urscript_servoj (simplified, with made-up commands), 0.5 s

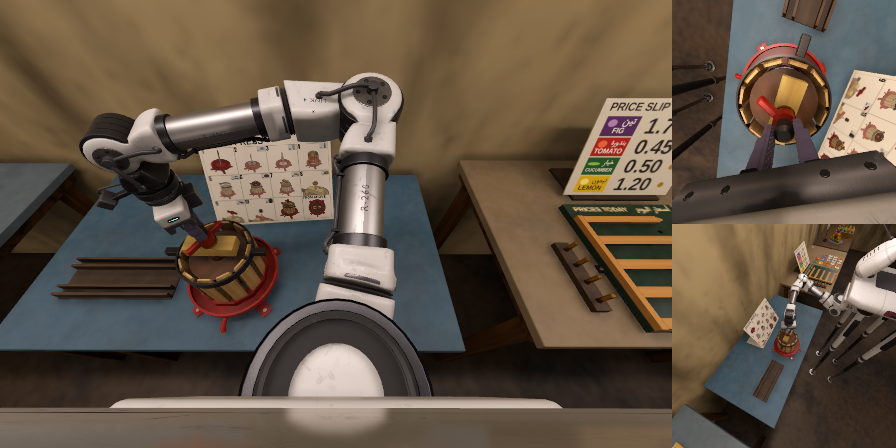R joints 14 107 -85 117 -73 89 -16, 532 302 1036, 1 -4 -100, 87 50 -1, 26. Torso joints 684. Base. Head 0 54. Camera 243 0 1466, 58 0 -81, 0 -100 0
servoj([0.2392, 1.8622, -1.4879, 2.0483, -1.2758, 1.5457, -0.2806])
rq_move(195)
set_torso([0.684])
set_base([0.000, 0.000, 0.0000])
set_head([0.0011, 0.9508])

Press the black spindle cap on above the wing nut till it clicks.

servoj([0.2407, 1.8640, -1.4833, 2.0440, -1.2720, 1.5496, -0.2851])
rq_move(139)
set_base([0.000, 0.000, -0.0002])
